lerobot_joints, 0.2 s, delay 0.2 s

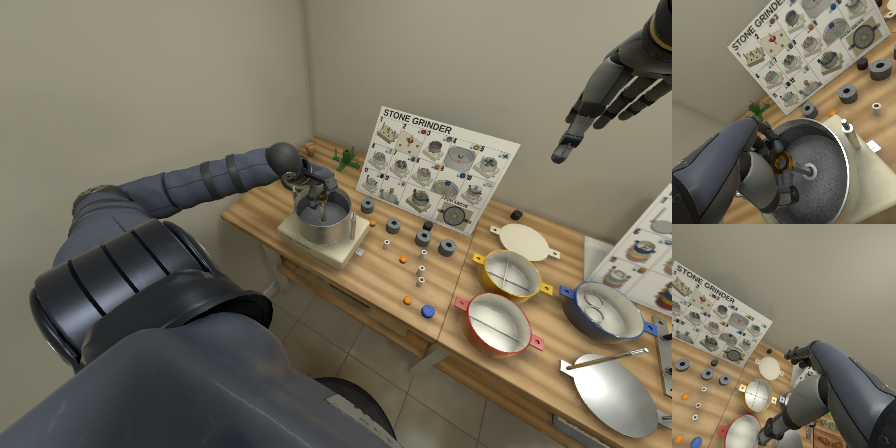R joints 105 15 -72 91 -111 101 -110, 550 3 482, 0 0 -100, 100 0 0, 96, tips 15 -12 123, 21 106 124, 4 106 125, -13 107 122, -28 104 102. L joints -6 68 -2 122 43 -66 42, 458 391 163, -1 0 -100, -99 -13 1, 16, tips 17 -25 107, 18 -67 108, 6 -45 63, -10 -43 56, -22 -42 50. Torso joints 768. Base. Head 40 52. Camera 108 49 673, 48 40 -78, 64 -77 0
{"right_j1.pos": 105.4, "right_j2.pos": 15.2, "right_j3.pos": -72.1, "right_j4.pos": 90.6, "right_j5.pos": -111.1, "right_j6.pos": 101.4, "right_j7.pos": -110.0, "right_grip.pos": 100, "right_thumb_x.pos": 14.9, "right_thumb_y.pos": -11.9, "right_thumb_z.pos": 123.1, "right_index_x.pos": 21.1, "right_index_y.pos": 105.6, "right_index_z.pos": 124.2, "right_middle_x.pos": 3.9, "right_middle_y.pos": 106.2, "right_middle_z.pos": 125.3, "right_ring_x.pos": -12.6, "right_ring_y.pos": 106.7, "right_ring_z.pos": 121.6, "right_little_x.pos": -28.2, "right_little_y.pos": 104.3, "right_little_z.pos": 102.2, "left_j1.pos": -6.2, "left_j2.pos": 68.3, "left_j3.pos": -2.1, "left_j4.pos": 121.9, "left_j5.pos": 43.3, "left_j6.pos": -65.8, "left_j7.pos": 42.3, "left_grip.pos": 17, "left_thumb_x.pos": 17.2, "left_thumb_y.pos": -25.2, "left_thumb_z.pos": 106.7, "left_index_x.pos": 17.6, "left_index_y.pos": -66.9, "left_index_z.pos": 108.0, "left_middle_x.pos": 6.1, "left_middle_y.pos": -45.2, "left_middle_z.pos": 62.5, "left_ring_x.pos": -10.0, "left_ring_y.pos": -43.0, "left_ring_z.pos": 55.6, "left_little_x.pos": -21.9, "left_little_y.pos": -41.9, "left_little_z.pos": 50.5, "t1.pos": 768.3, "forward.pos": 0.0, "left.pos": 0.0, "turn_left.pos": 0.0, "pan.pos": 40.0, "tilt.pos": 51.6}

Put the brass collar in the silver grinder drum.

{"right_j1.pos": 105.4, "right_j2.pos": 15.2, "right_j3.pos": -72.1, "right_j4.pos": 90.6, "right_j5.pos": -111.1, "right_j6.pos": 101.4, "right_j7.pos": -110.0, "right_grip.pos": 100, "right_thumb_x.pos": 14.9, "right_thumb_y.pos": -11.9, "right_thumb_z.pos": 123.1, "right_index_x.pos": 21.1, "right_index_y.pos": 105.6, "right_index_z.pos": 124.3, "right_middle_x.pos": 3.9, "right_middle_y.pos": 106.2, "right_middle_z.pos": 125.3, "right_ring_x.pos": -12.6, "right_ring_y.pos": 106.7, "right_ring_z.pos": 121.6, "right_little_x.pos": -28.2, "right_little_y.pos": 104.3, "right_little_z.pos": 102.2, "left_j1.pos": -6.4, "left_j2.pos": 67.8, "left_j3.pos": -2.6, "left_j4.pos": 121.5, "left_j5.pos": 42.5, "left_j6.pos": -65.4, "left_j7.pos": 42.2, "left_grip.pos": 1, "left_thumb_x.pos": 17.0, "left_thumb_y.pos": -27.6, "left_thumb_z.pos": 104.8, "left_index_x.pos": 18.3, "left_index_y.pos": -61.6, "left_index_z.pos": 106.2, "left_middle_x.pos": 6.1, "left_middle_y.pos": -45.2, "left_middle_z.pos": 62.4, "left_ring_x.pos": -10.1, "left_ring_y.pos": -43.3, "left_ring_z.pos": 55.5, "left_little_x.pos": -21.5, "left_little_y.pos": -41.9, "left_little_z.pos": 50.4, "t1.pos": 768.3, "forward.pos": 0.0, "left.pos": 0.0, "turn_left.pos": 0.0, "pan.pos": 39.9, "tilt.pos": 51.6}
